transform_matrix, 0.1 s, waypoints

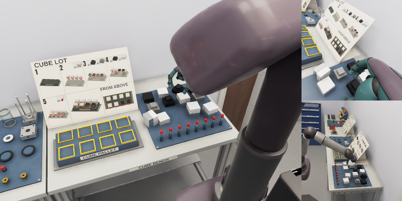R 553 -15 960, -14 29 -95, 82 57 5, 52, tips 15 13 124, 24 81 125, 6 81 126, -10 40 66, -22 39 59. Base. Camera -199 336 1602, 72 -22 -65, -31 -95 -2
matrix: -0.550 0.823 -0.140 0.553 0.773 0.566 0.288 -0.015 0.316 0.050 -0.947 0.960; gripper: 0.052; thumb: 0.015 0.013 0.124; index: 0.024 0.081 0.125; middle: 0.006 0.081 0.126; ring: -0.010 0.040 0.066; little: -0.022 0.039 0.059
base: 0.000 0.000 0.000

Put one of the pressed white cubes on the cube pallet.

matrix: -0.276 0.946 -0.170 0.541 0.778 0.324 0.539 0.089 0.565 0.017 -0.825 0.910; gripper: 0.062; thumb: 0.015 0.008 0.124; index: 0.024 0.086 0.125; middle: 0.006 0.086 0.126; ring: -0.010 0.041 0.065; little: -0.021 0.039 0.059
